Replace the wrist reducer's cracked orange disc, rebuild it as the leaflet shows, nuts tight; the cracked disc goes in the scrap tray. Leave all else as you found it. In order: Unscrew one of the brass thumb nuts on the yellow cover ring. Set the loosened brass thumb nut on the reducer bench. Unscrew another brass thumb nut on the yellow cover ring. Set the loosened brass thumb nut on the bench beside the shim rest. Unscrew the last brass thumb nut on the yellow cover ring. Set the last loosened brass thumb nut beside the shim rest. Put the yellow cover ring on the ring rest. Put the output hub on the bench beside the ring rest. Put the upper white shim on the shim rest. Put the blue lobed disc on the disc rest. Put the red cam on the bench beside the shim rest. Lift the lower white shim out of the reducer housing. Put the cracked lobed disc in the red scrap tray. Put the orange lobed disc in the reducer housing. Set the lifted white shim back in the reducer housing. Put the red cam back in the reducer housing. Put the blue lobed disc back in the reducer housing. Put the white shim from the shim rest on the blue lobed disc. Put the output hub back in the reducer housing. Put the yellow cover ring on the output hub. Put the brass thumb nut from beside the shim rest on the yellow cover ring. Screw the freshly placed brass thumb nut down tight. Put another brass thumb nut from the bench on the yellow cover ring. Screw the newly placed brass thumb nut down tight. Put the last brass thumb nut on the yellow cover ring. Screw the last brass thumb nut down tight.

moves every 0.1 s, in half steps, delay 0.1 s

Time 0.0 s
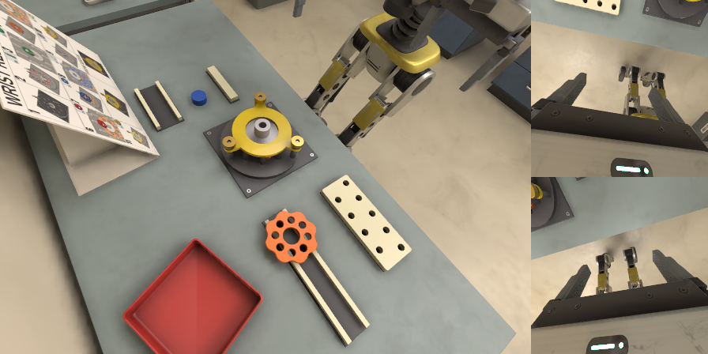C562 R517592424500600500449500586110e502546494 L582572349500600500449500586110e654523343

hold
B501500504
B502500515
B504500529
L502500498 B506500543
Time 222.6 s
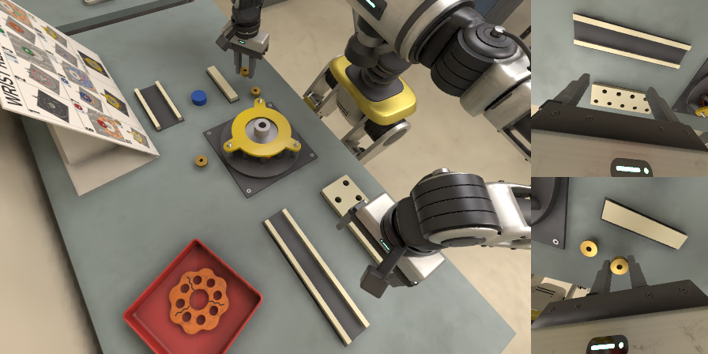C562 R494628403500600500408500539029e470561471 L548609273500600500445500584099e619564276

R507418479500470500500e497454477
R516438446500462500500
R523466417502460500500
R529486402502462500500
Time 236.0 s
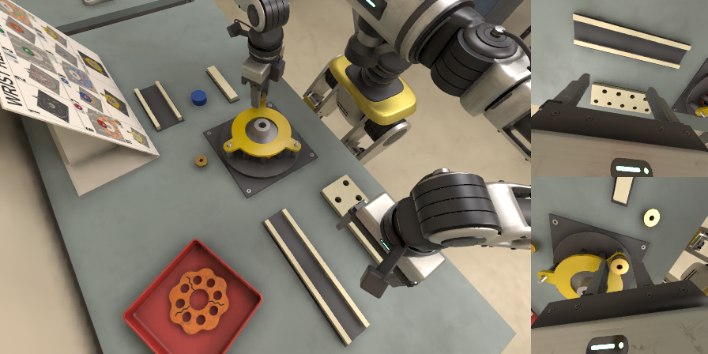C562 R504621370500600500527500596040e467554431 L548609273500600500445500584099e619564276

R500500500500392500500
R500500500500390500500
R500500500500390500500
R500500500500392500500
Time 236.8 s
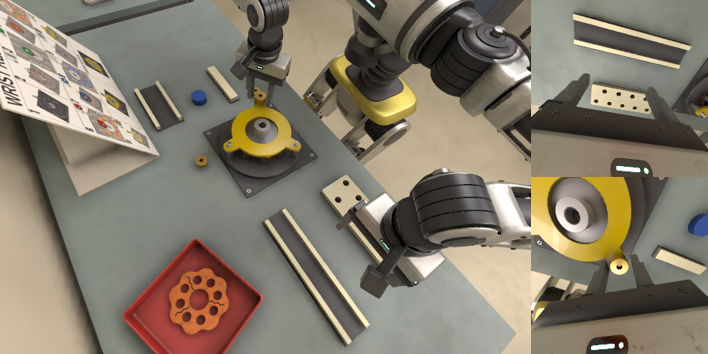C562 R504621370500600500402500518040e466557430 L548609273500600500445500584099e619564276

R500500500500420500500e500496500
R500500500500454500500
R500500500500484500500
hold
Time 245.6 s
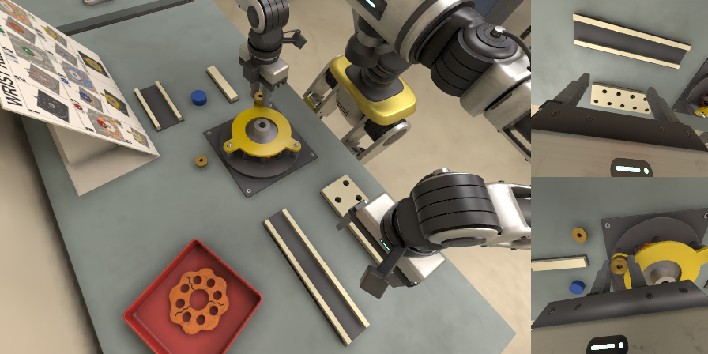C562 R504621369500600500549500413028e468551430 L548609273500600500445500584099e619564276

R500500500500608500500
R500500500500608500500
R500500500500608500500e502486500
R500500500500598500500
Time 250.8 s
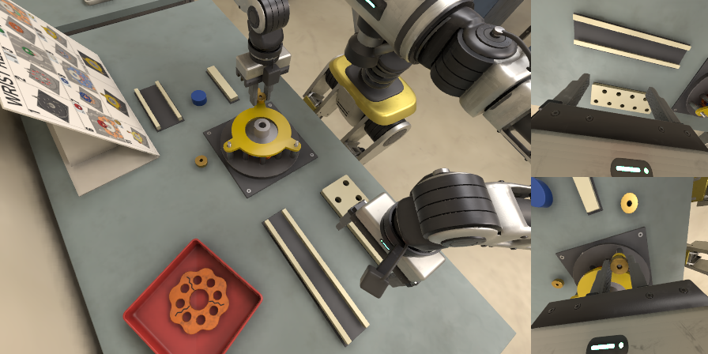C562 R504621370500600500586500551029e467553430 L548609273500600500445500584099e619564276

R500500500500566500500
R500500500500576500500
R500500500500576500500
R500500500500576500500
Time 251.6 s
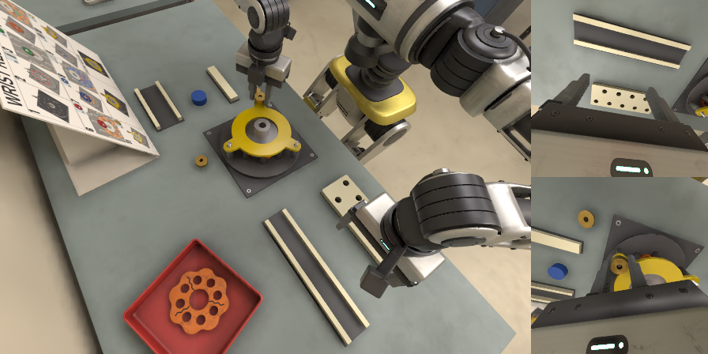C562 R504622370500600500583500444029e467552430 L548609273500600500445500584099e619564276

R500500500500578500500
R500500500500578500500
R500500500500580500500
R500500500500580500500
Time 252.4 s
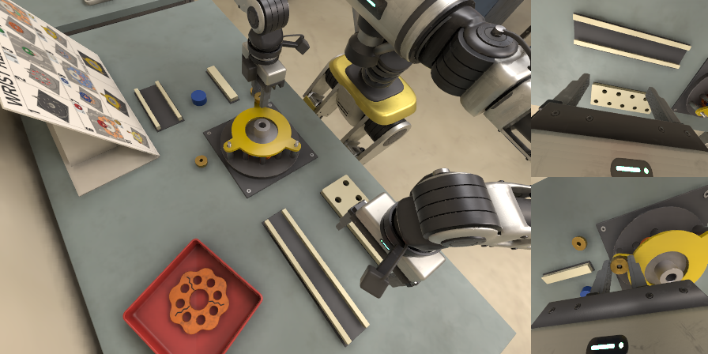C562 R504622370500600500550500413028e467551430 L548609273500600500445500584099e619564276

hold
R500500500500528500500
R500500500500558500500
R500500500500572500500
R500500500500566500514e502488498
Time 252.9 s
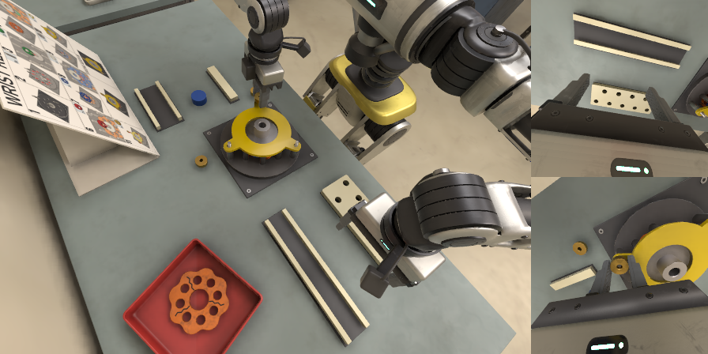C562 R504622370500600500525500403030e467551430 L548609273500600500445500584099e619564276

R500500500500540500500
R500500500500514500500
hold
hold
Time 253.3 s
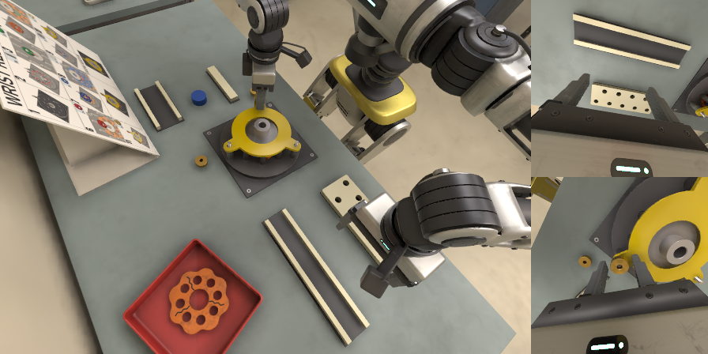C562 R504622370500600500501500400044e468550430 L548609273500600500445500584099e619564276

hold
R500478500
R500460500500496500500
R499464506500478500500
R499478514500454500500
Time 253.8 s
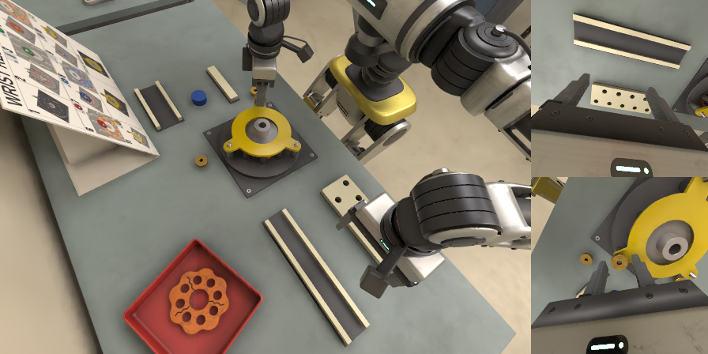C562 R504616370500600500504500400044e468547431 L548609273500600500445500584099e619564276

R498488528500432500500
R495492538500414500500
R494496546500408500500
R495498550502406500500
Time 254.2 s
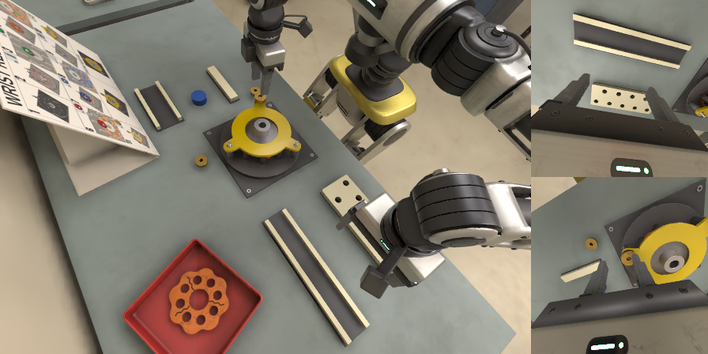C562 R503613376500600500556500417044e467549440 L548609273500600500445500584099e619564276

R495502548502406500500
R496508544500406500500e499510547
R495516538500406500500e501510539
R497522532500406500500
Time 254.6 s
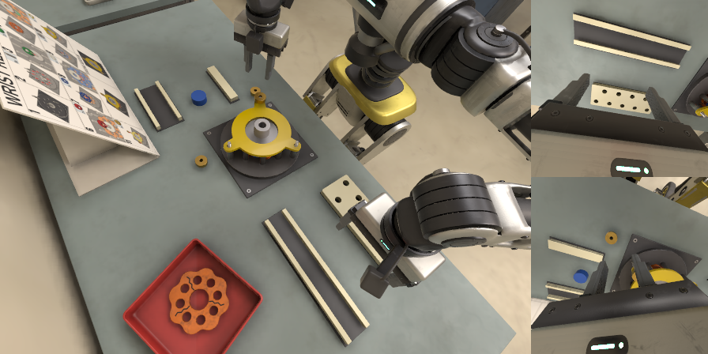C562 R502614387500600500597500475044e466551450 L548609273500600500445500584099e619564276

R499530522500406500500
R496536516500408500500
R498542508502410500500
R499544504502414500500e497520495
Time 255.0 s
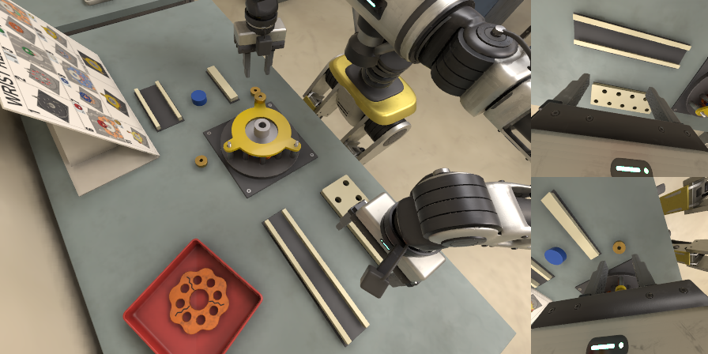C562 R501622391500600500590500544044e466558453 L548609273500600500445500584099e619564276

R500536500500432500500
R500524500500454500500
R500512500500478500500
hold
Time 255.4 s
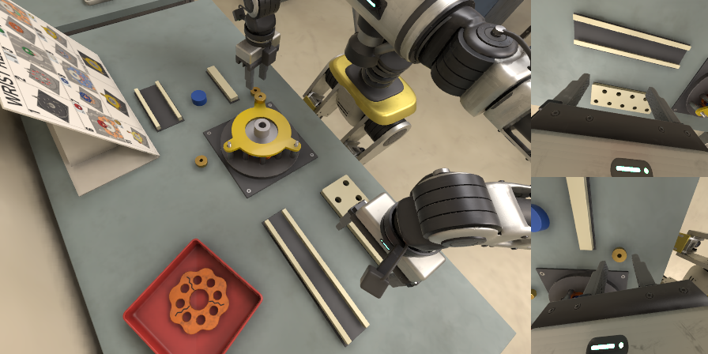C562 R501629392500600500561500579044e466560452 L548609273500600500445500584099e619564276

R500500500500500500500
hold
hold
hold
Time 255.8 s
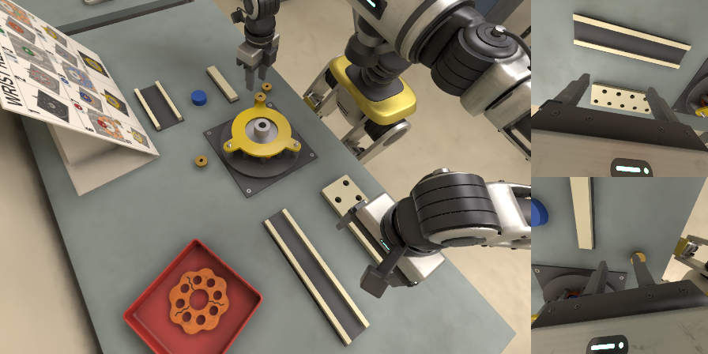C562 R501629392500600500560500580044e466560452 L548609273500600500445500584099e619564276

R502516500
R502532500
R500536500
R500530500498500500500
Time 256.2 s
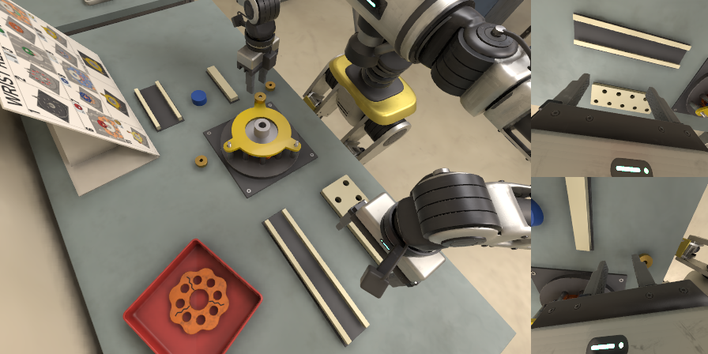C562 R502633392500600500560500580044e465563452 L548609273500600500445500584099e619564276

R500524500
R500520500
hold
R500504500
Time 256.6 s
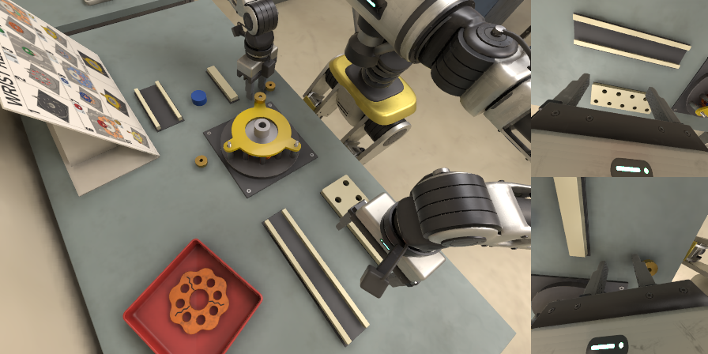C562 R502638392500600500560500580044e465566452 L548609273500600500445500584099e619564276

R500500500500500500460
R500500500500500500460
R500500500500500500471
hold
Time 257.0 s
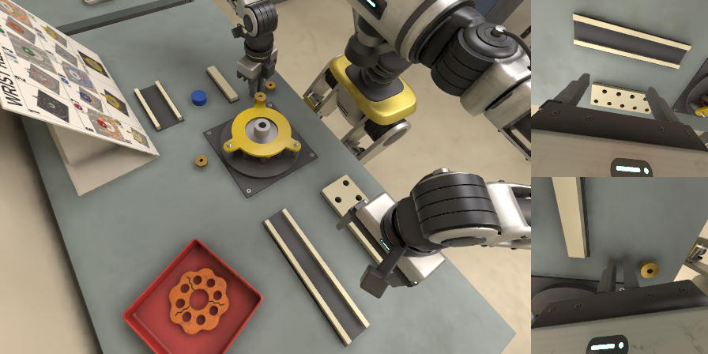C562 R502638391500600500561500580000e465566452 L548609273500600500445500584099e619564276

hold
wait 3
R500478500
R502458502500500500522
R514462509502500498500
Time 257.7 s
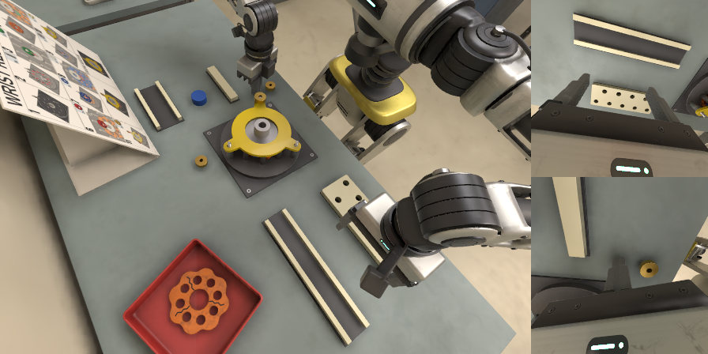C562 R502635392500600500561500580000e466564453 L548609273500600500445500584099e619564276

R529476517507500497540e497482493
R540488523507500495521e498486489
R543498526507500495500
R534500520
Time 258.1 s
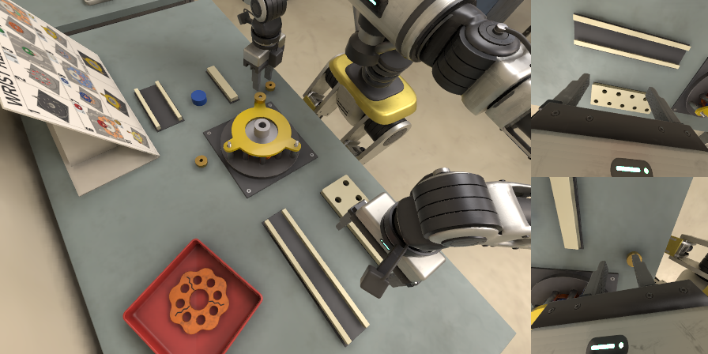C562 R508631396503600504561496579043e465561451 L548609273500600500445500584099e620564276

R522500513502500498500
R511500507502500498500
hold
R500500500
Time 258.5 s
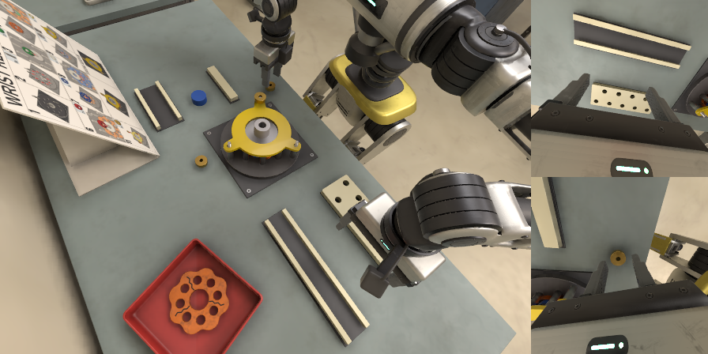C562 R513631398503600506560493579043e465562449 L548609273500600500445500584099e620563276

hold
hold
R500514498496500501500
R500526498493500503500
R500528498493498505500
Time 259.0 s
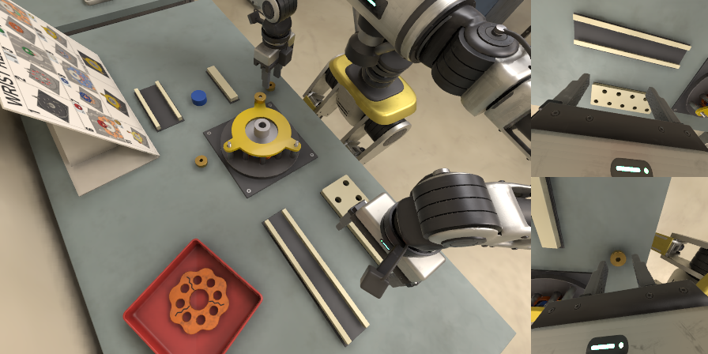C562 R513633398502600503561496579043e465564450 L548609273500600500445500584099e619563276

R500524498
R500520500497500503500
R498516500
R500510500498500502500
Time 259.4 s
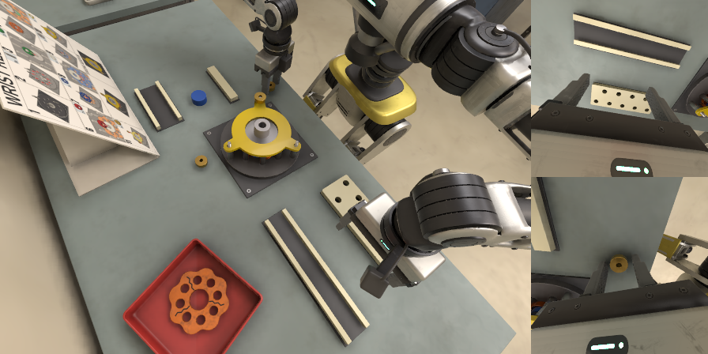C562 R513638398500600501560499580043e465567450 L548609273500600500445500584099e619563276

hold
hold
hold
R500500500500500500460
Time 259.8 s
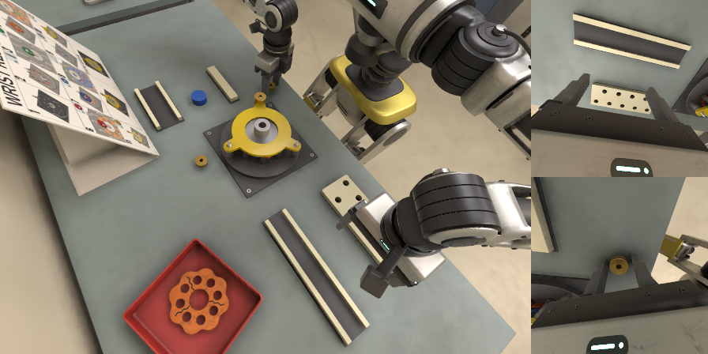C562 R513639398500600500560500580043e465567450 L548609273500600500445500584099e619563276

R500500500500500500460
R500500500500500498471
hold
hold
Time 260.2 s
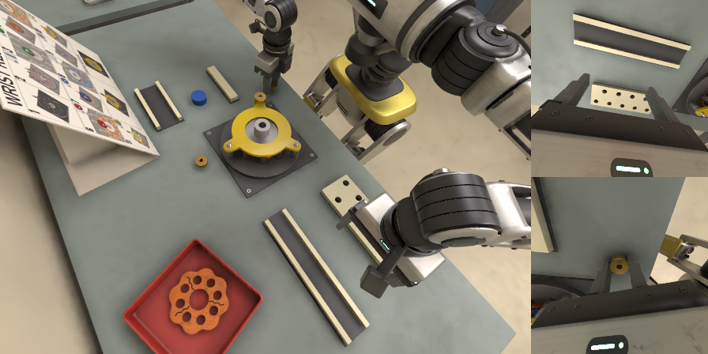C562 R513639398500600500560500580029e465567450 L548609273500600500445500584099e619563276

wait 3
R495482493500494500500
R489460483500484500500
R482442471500456500500
R475428464500426502500
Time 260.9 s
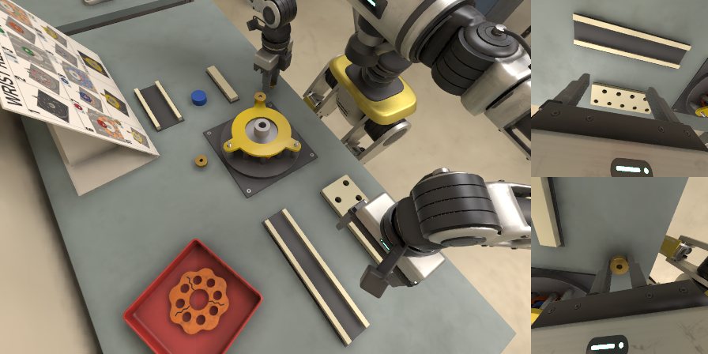C562 R511633395501600500552500586029e465561449 L548609273500600500445500584099e619563276

R475420457500410500500
R481422450500404500500
R494440435500402500500e507464444
R512460421500402500500
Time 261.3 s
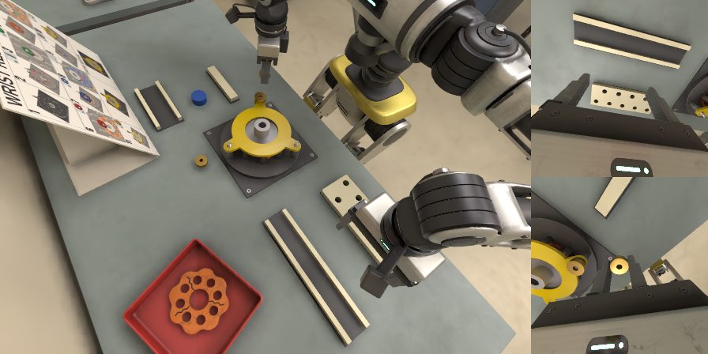C562 R506616385500600500485500599029e466551442 L548609274500600500445500584099e619564276

R528480412500406500500
R539494408500412500500
R542500405500414500500
R543500403498414500500
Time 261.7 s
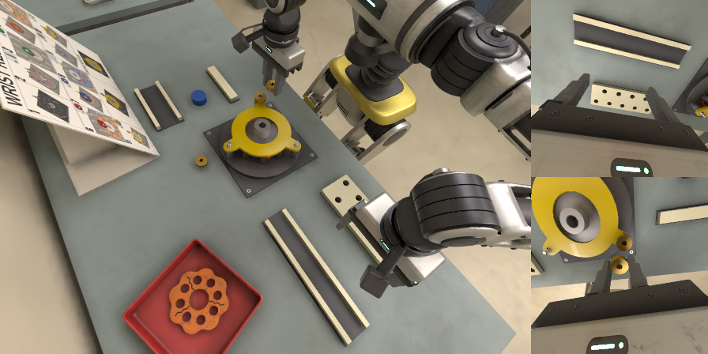C562 R513612365500600501425500566029e470552419 L548609273500600500445500584099e619564276

R542502405498414500500
R541502409498416500500
R535508420498422502500
R527516436498430502500
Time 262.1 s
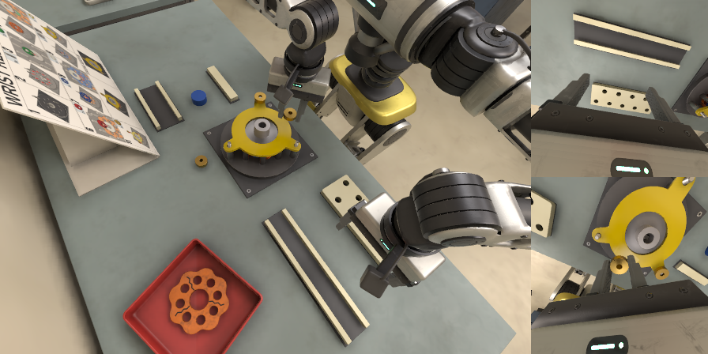C562 R522612345501600501400500507029e480555400 L548609273500600500445500584099e619564276

R517522463498448500500
R506522483498468500500
R499514494498484500500
hold
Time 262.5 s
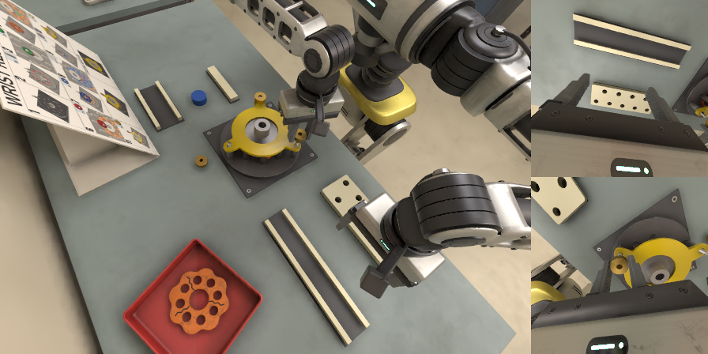C562 R526617337500600500404500473029e483558395 L548609273500600500445500584099e619564276

hold
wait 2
R500502500
R500504500
R500508500
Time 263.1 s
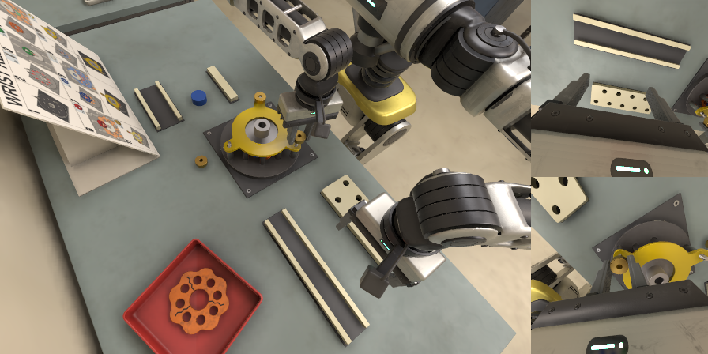C562 R525617337500600500404500472029e483559395 L548609273500600500445500584099e619564276

R498510500
R498508500
R500508500
R500508502
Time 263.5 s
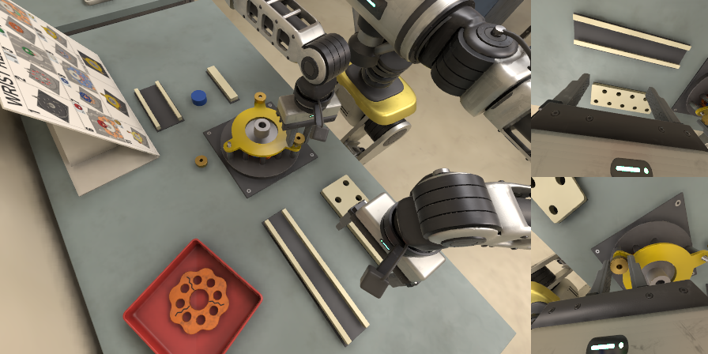C562 R525619337500600500404500472029e483560395 L548609273500600500445500584099e619564276

R502508502
R500506500
R500504500
hold
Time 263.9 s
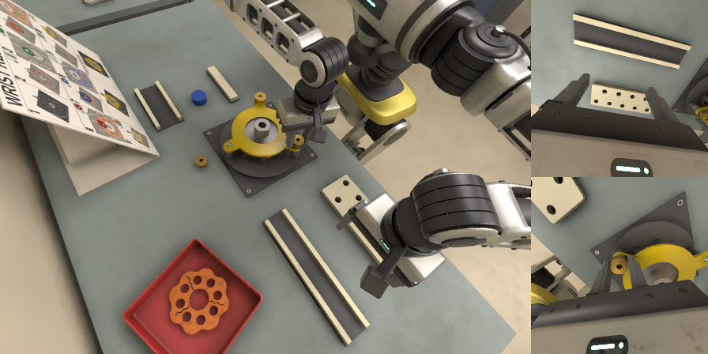C562 R525620337500600500404500472029e482560395 L548609273500600500445500584099e619564276

hold
R500502500502534500500
R500502500500570500500e502488498
R500502500500592500500
R500502500500604500500
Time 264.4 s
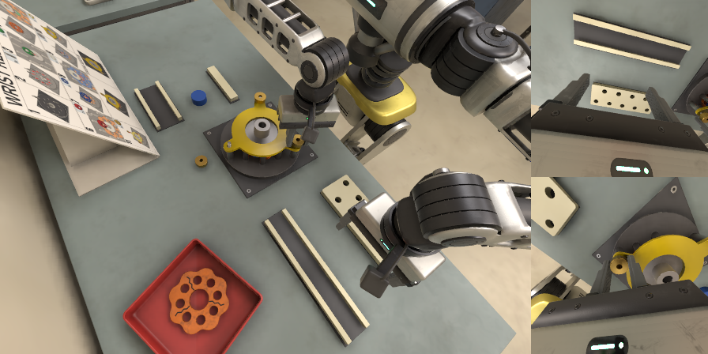C562 R525620337500600500400500506029e483558395 L548609273500600500445500584099e619564276

R500502500500608500500
R498502500500608500500
R498502502500608500500
R498502502500610500500
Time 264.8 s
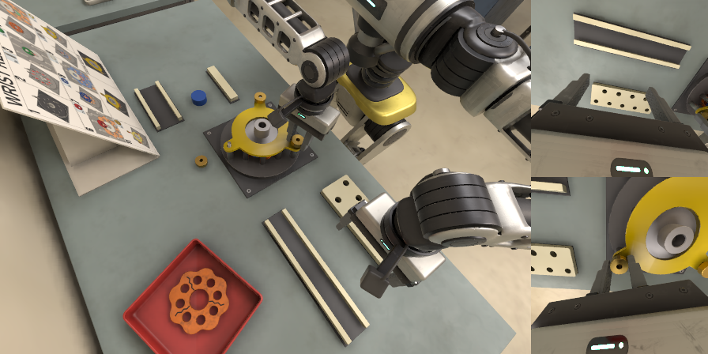C562 R526621337500600500437500577029e483557395 L548609273500600500445500584099e619564276

R498502502500610500500
R498502502500610500500
R498502502500610500500
R498502502500608500500
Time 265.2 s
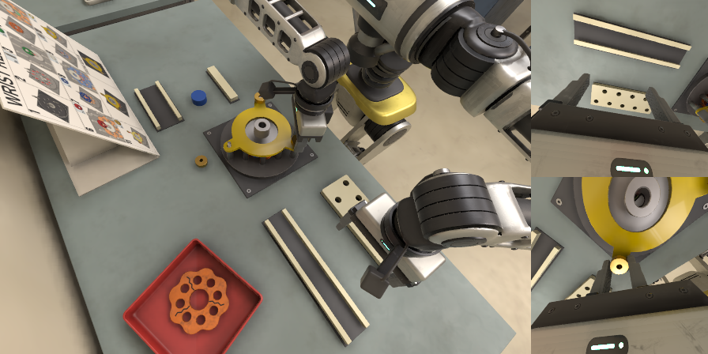C562 R526621337500600500515500599029e483555395 L548609273500600500445500584099e619564276

R498502502500608500500
R497502503500610500500
R497502503500610500500
R497502503500608500500
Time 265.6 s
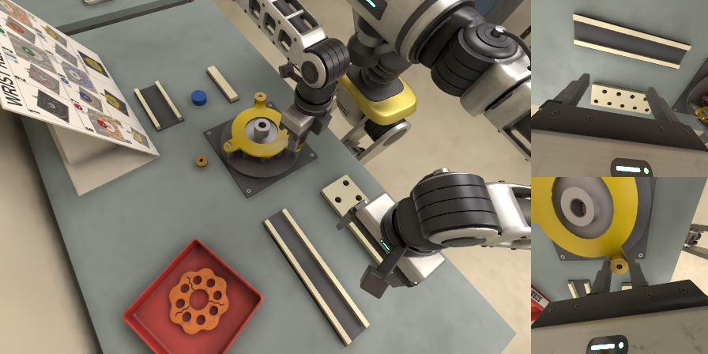C562 R526621337500600500584500555029e484554395 L548609273500600500445500584099e619564276

R499502504500608500500
R499502504502610500500
R499502504502610500500
R499502504500608500500e504480501
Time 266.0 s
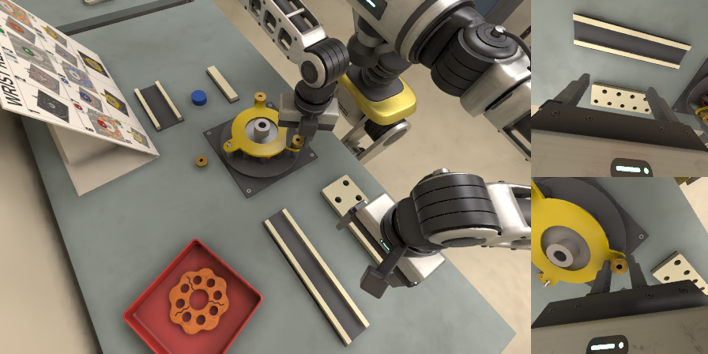C562 R525621337500600500597500475029e484551395 L548609273500600500445500584099e619564276

R499500504500608500500
R499500504500608500500
R501500504500608500500
R502500502500610498500
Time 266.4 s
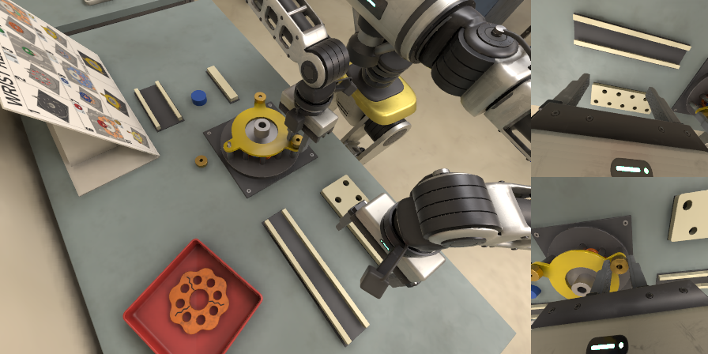C562 R525621337499600500547500412029e486547395 L548609273500600500445500584099e619564276

R502500502500610498500
R502500502500606500500
R502500502500596500500
R502500502500574500511
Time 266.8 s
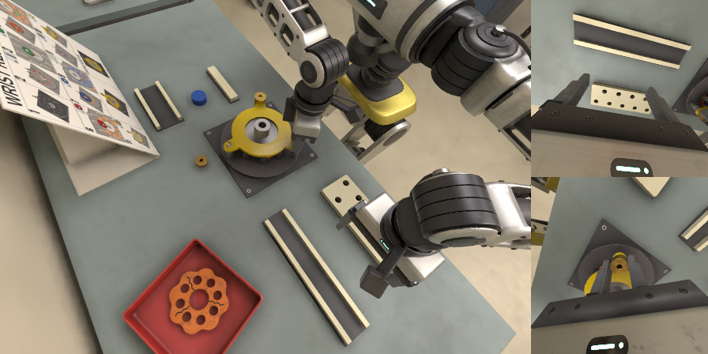C562 R525621337500600500468500405029e487543394 L548609273500600500445500584099e619564276

R502500502500512500500
R500500500500450500500
R498500500500414500500
R500500500500396500500
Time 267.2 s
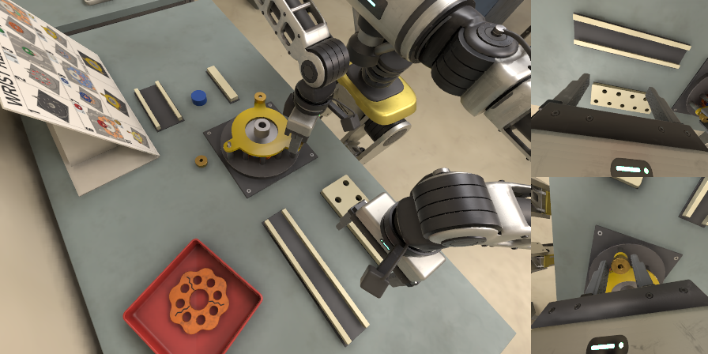C562 R525621337500600500473500404040e487545394 L548609273500600500445500584099e619564276

R500500500500392500500
R500500498500392500500
R500500500500392500500
R500500500500390500500
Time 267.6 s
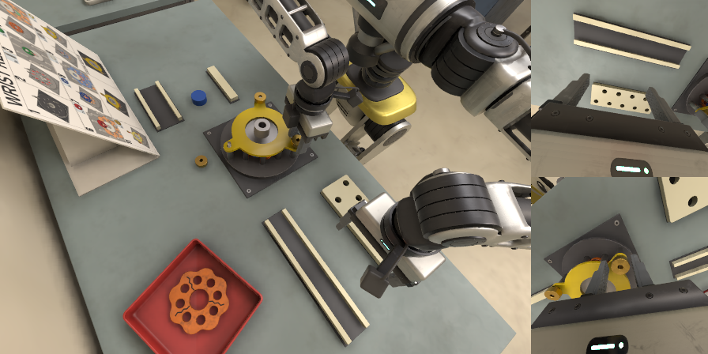C562 R525621337500600500552500415040e485549395 L548609273500600500445500584099e619564276

R500500500500390500500
R500500500500392500500
R500500500500392500500
R500500500500390500500
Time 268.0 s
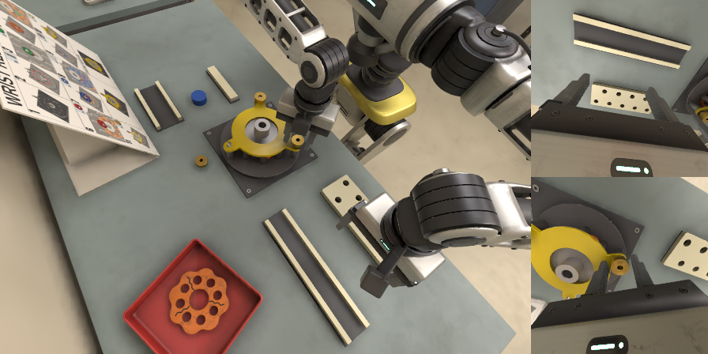C562 R525621337500600500598500481040e484552395 L548609273500600500445500584099e619564276

R500502500500390500500
R500500500500392500500
R500500500500392500500
R500500500500392500500
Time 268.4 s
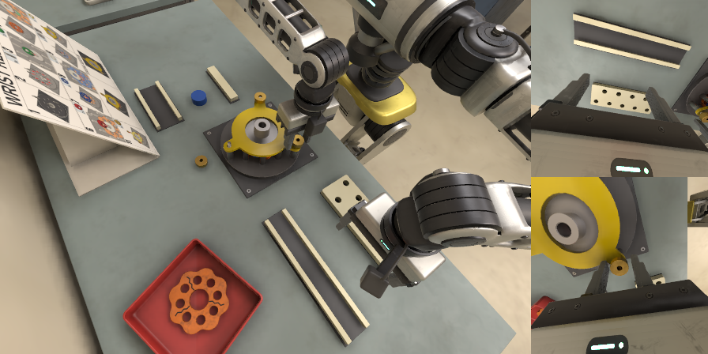C562 R525621337500600500580500560040e483555395 L548609273500600500445500584099e619564276

R500500500500392500500
R500500500500390500500
R500500500500390500500
R500500500500392500500
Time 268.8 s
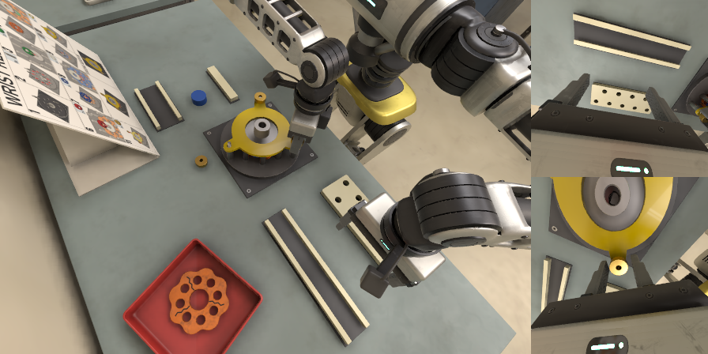C562 R525621337500600500508500600040e483557395 L548609273500600500445500584099e619564276

R500500500500392500500
R500500500502392500500
R500500500502392500500
R500500498500390500500
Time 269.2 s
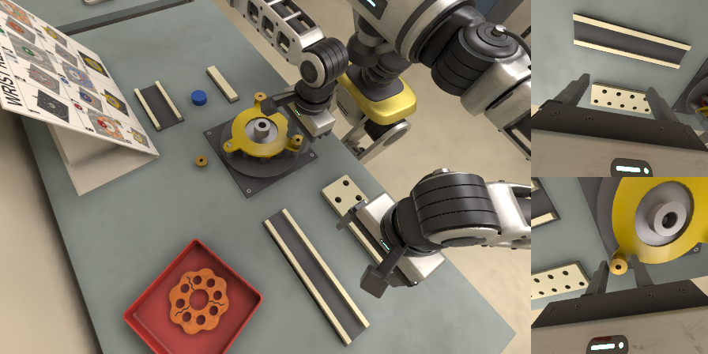C562 R525621337500600500432500574040e483558395 L548609273500600500445500584099e619564276

R500500500500390500500
R500500500500394500500
R500500500500404500500
R500500500500420500500
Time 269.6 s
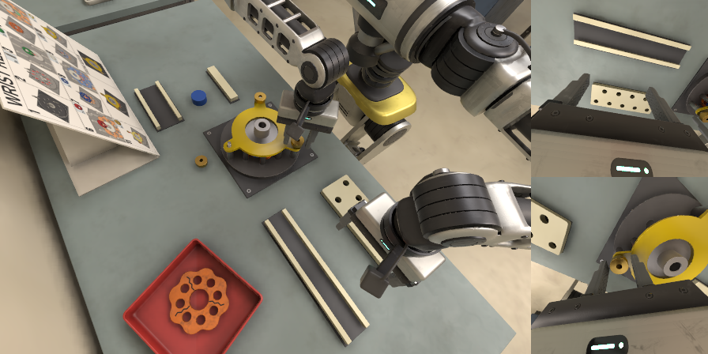C562 R525621337500600500400500501040e483560395 L548609273500600500445500584099e619564276

R500500500500454500500
R500500500500484500500
hold
hold
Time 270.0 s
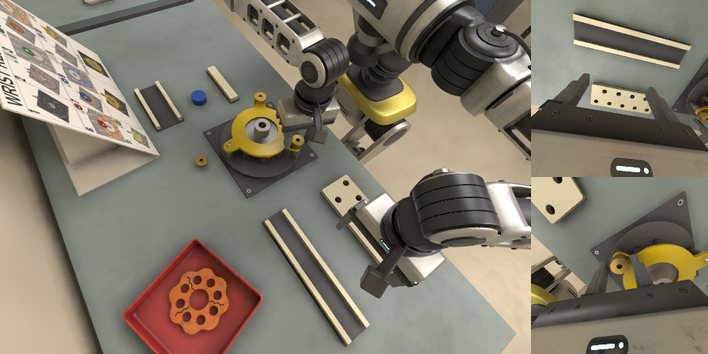C562 R525621337500600500404500472040e483560395 L548609273500600500445500584099e619564276

R500502500500536500460
R500502500500570500500
R500500500500590500500
R500500500500604500500
